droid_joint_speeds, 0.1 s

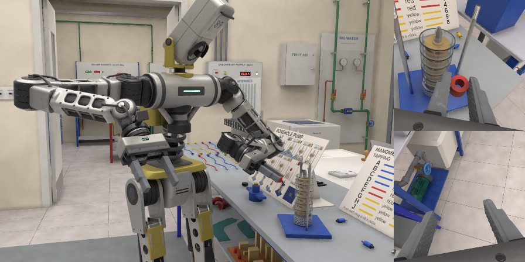R joints 75 90 -87 128 47 -48 -126, 454 -360 257, 72 1 -69, 1 -100 0, 65. L joints 30 31 -77 129 -28 -109 -95, 395 136 175, 84 30 -46, 34 -94 0, 23. Torso joints 479. Base. Camera 1091 -775 476, -77 63 -13, 63 78 1

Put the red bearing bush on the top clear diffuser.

[0.00, 0.00, 0.00, 0.01, -0.01, -0.01, 0.01, 0.41, -0.27, -0.39, 1.07, 0.06, -0.17, -0.29, -0.87, 0.87, 0.001, 0.000, 0.000, 0.00]
